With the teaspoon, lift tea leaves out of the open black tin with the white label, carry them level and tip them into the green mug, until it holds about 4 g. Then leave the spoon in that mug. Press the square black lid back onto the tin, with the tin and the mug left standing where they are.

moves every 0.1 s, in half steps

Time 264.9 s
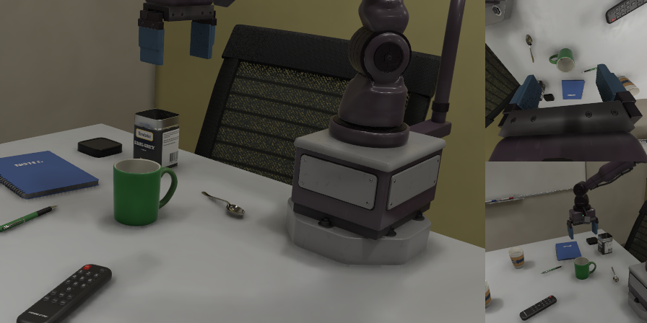C518 R479546510500600500438500422094e546465526

hold
R506504505498494501500
R517510512497484502493
R528520524496470505500
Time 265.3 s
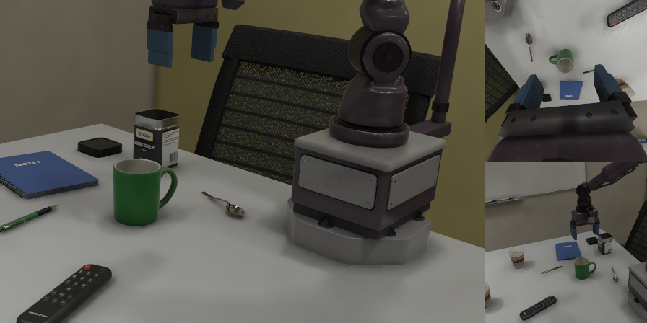C518 R482547512499600498444498417087e547465526

R539530535495458506495
R544534545495450506500
R544536547493446508495
R539536548493446508500
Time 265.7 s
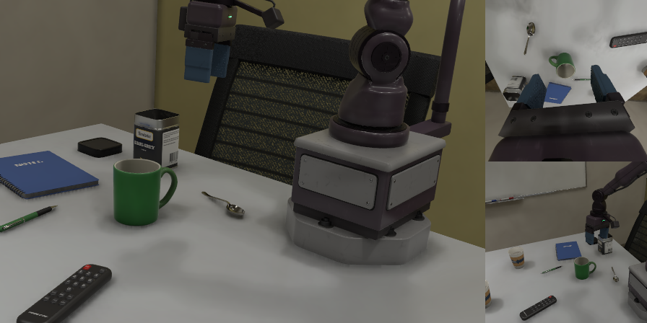C518 R491555521495600492479491403077e555465528

R536538548493446508495
R529538548493446508500
R523538550493446508495
R516540551495446506500
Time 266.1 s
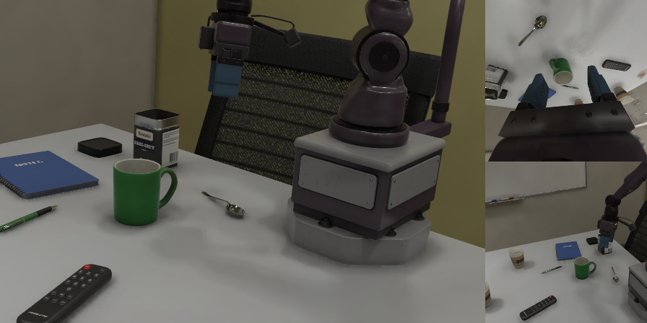C518 R497563532494599484519486403067e556465529

R509540551496446508495
R509540548493446508500
R512540546493446508496
R516540541493446508500
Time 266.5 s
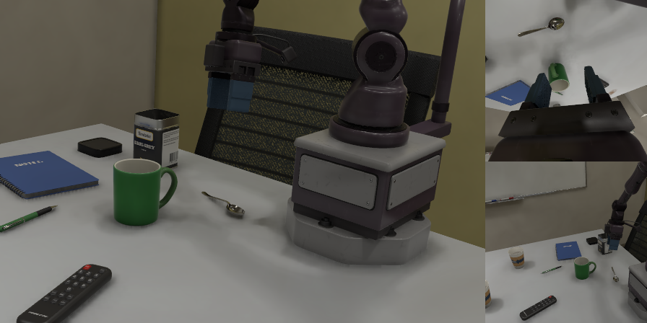C518 R499572542496597477556483419058e545466531

R517540535494446509495
R513540533494446509500
R504540532493446508495
R499540531495446506500
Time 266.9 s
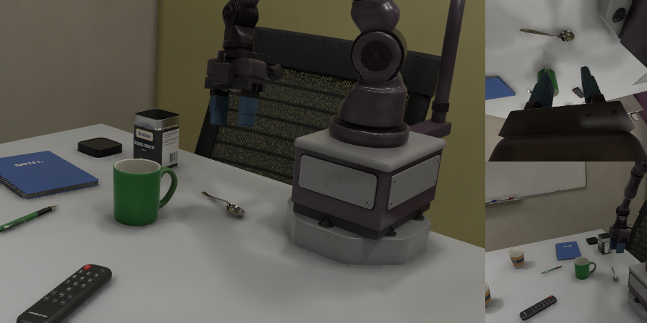C518 R501581549500596471584484448048e532469537

R496540528494446509495
R495540524494446509500
R493540520493448508495
R492540516493448508500e456532528
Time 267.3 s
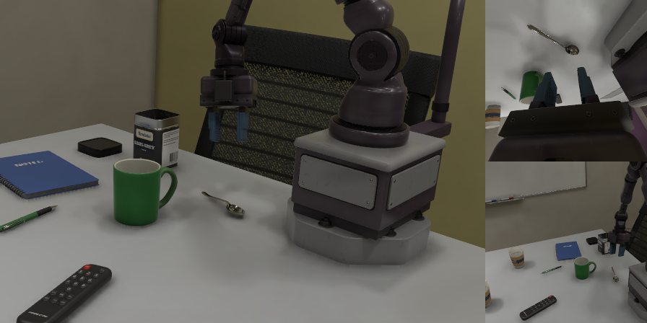C518 R500590554507594467598488485038e522476546

R491538512493446508495
R490538507493446508500
R491536504493448508495
R491536502494448509500e480528533
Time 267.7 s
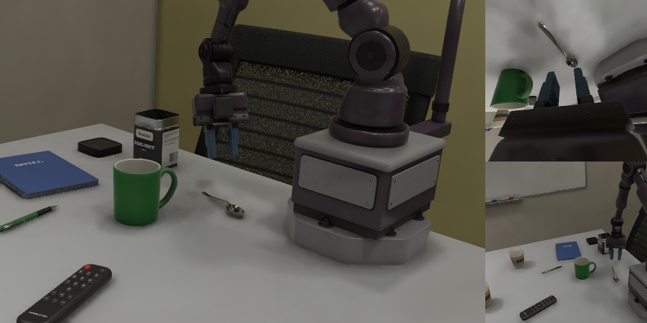C518 R498598556515593467596494526028e514483551

R493536498494448509500e487528540
R495530496495456506500e493524538
R496522495496468505500e496518528
R498512497498480504500e499510516
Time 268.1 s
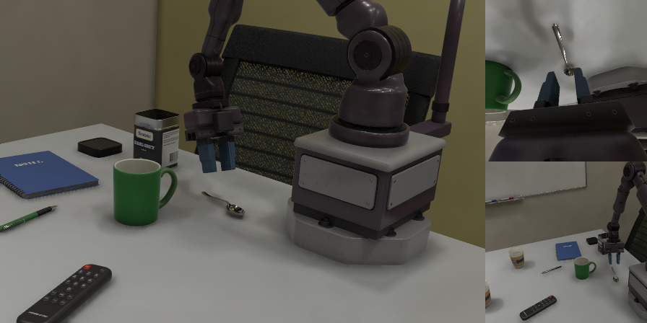C518 R497604555520593468585500553028e512488559

R500504500498492501497
R500500500
hold
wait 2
R501508502
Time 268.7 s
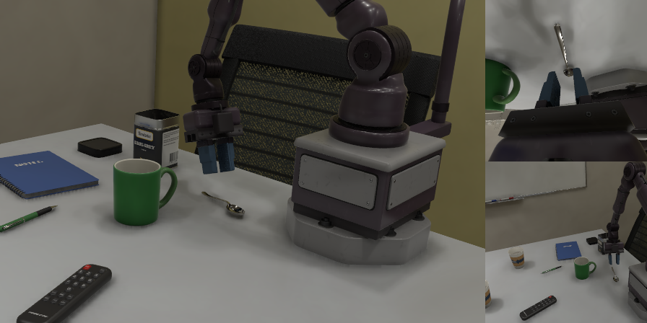C518 R497604555520593468584500555025e512489560

R501520502e495516516
R501536502e491528527
R500544500e487536532
R500542500e490536530
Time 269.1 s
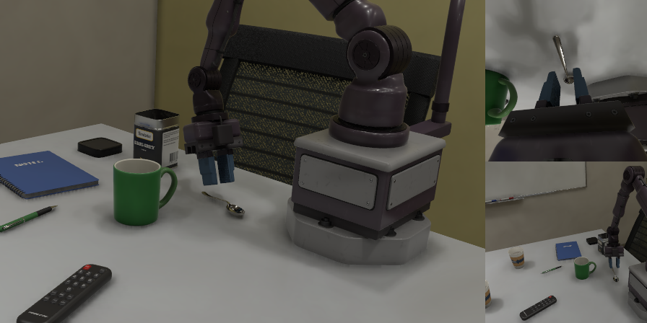C518 R497611555521593468584500555025e510494565

R498532501e495528526
R498522501e497520520
R500514500e500512513
Re500506507
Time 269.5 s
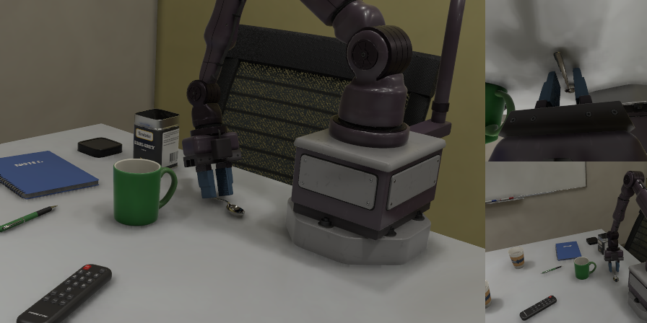C518 R497616555521593468584500555025e509499569

R500502500
hold
hold
R500500500500500500475
hold
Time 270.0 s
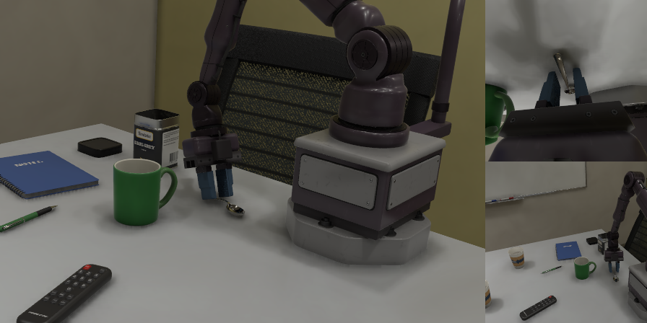C518 R497617555520593468584500555015e509499570

hold
hold
R500498500500502500500
R501486504503504500500e512488503
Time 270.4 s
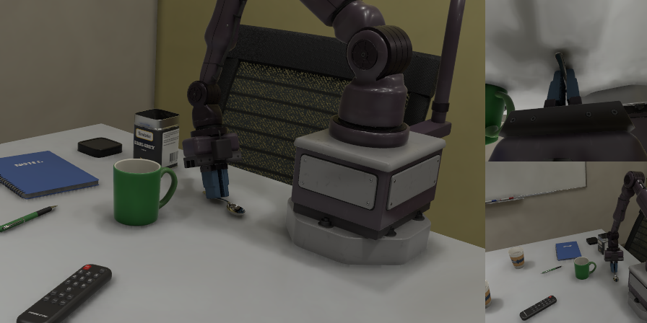C518 R497616555520593468584500554007e509499570

R500470510504508502500e526474505
R501446517504516502500
R503422523507522502500
R506408528510526503500
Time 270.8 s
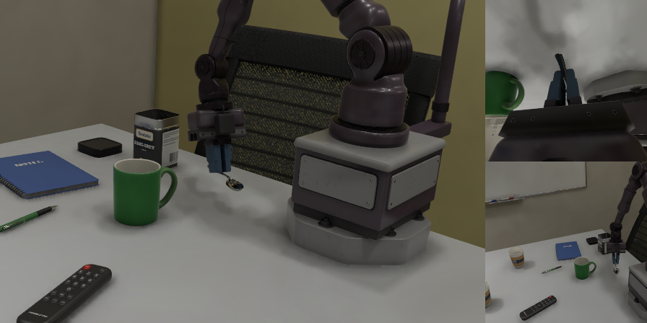C518 R498603559514595471591499542007e518490568

R506402531510530503500
R502404536512536503500
R500412543517540502500
R498428547520542500500
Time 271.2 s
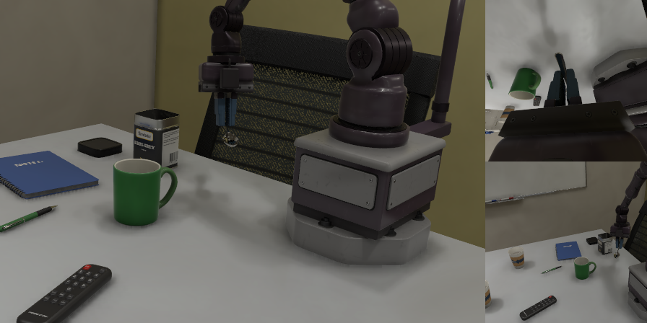C518 R498583568505598479599498516007e532475557

R493442550522542499500
R492456552522542496500
R490466550524542495500
R488474547525542496500
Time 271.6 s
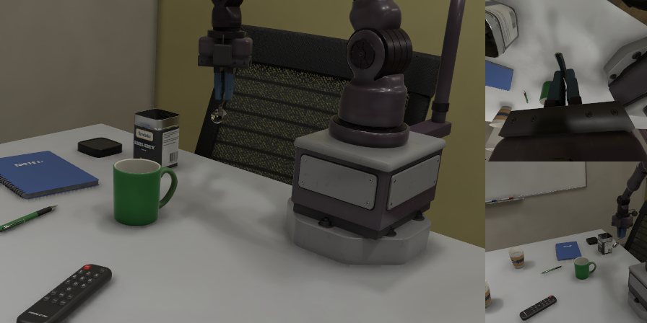C518 R496574579504600495599495484007e536471550

R485478544525540496500
R484480542525540493500
R482482539524542492500
R481486535523542490500
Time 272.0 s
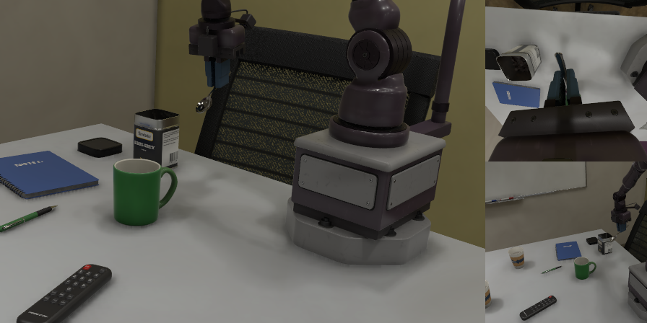C518 R493570587510599511589496454007e533471547

R480488533520542487500
R476488531521540484500
R472488529519540483500
R471490527519540483500
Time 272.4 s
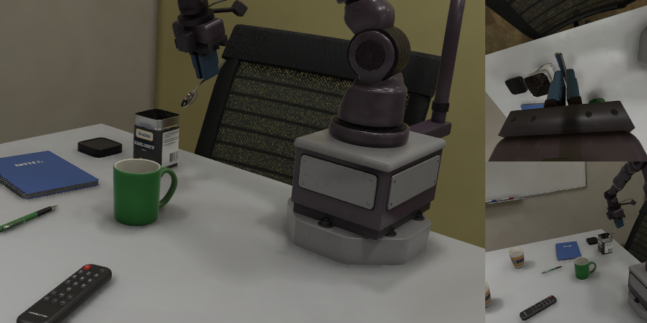C518 R487567594527594520570495429007e524475548

R469492526518540481500
R467492525517540479500e434546505
R462494526516540478500
R459496526516540478500
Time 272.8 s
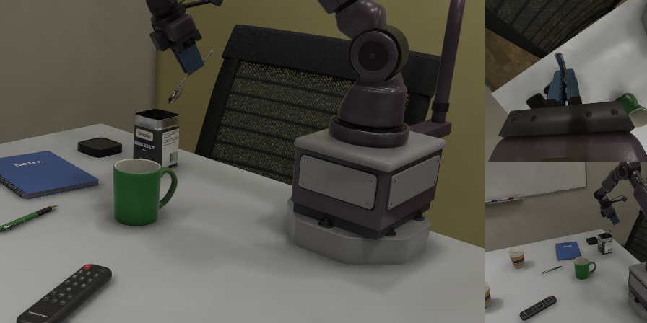C518 R480565600548586520545496411007e510485549

R461496525514538479500
R468496517512530483500
R477498513509520488500
R488500507505510494500
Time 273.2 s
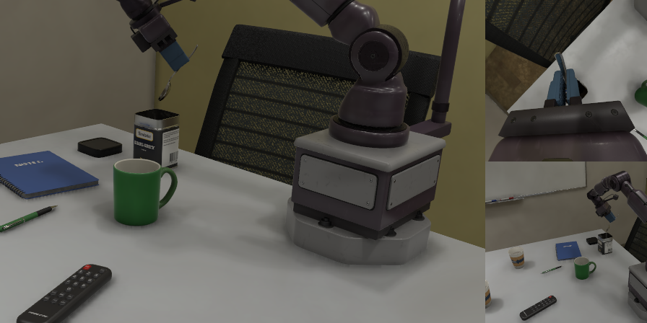C518 R473565603561578516526500403007e500498553

R497500502502504499500
R500500500
hold
R500502500
R498512501500498497500
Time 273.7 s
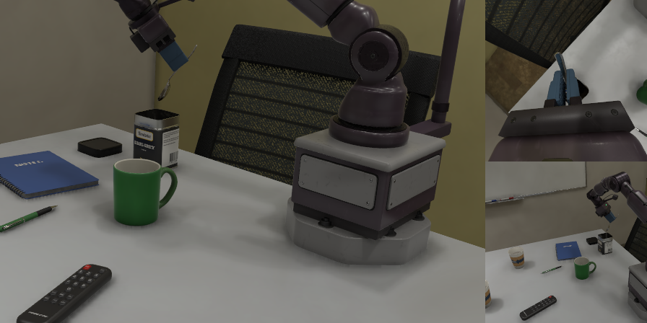C518 R473565603561578516525500403007e499499554

R496528501502498496500
R494548499502496493500
R492562499506494491500
R492564499506494491500
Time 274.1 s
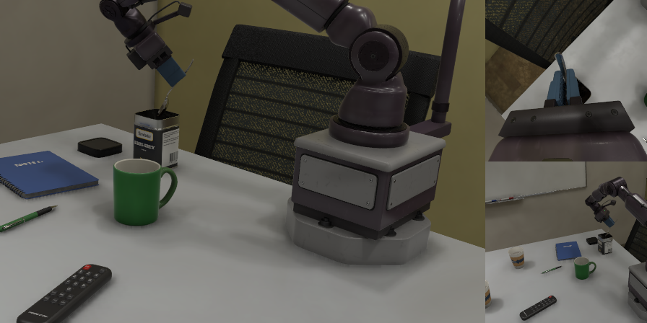C518 R472574603564574519527501404007e495505554

R493558498504496495500
R493548498
R493540498
R492534499500500503500
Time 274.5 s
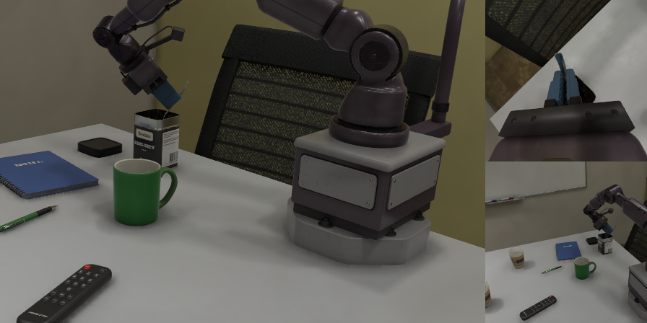C518 R471585603566572521529502404007e492513555

R490528497498500507500
R490522497496500511500
R490516497497500515500
R493510498496500521500
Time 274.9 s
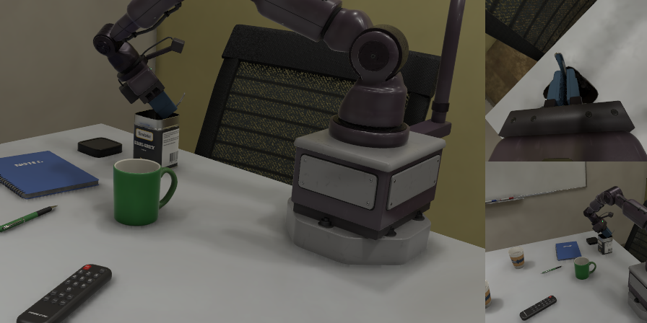C518 R469590603560577520529502404007e492514556

R497504500494500525500
R501498502492500529500
R504492502491500534500
R508492504491500537500
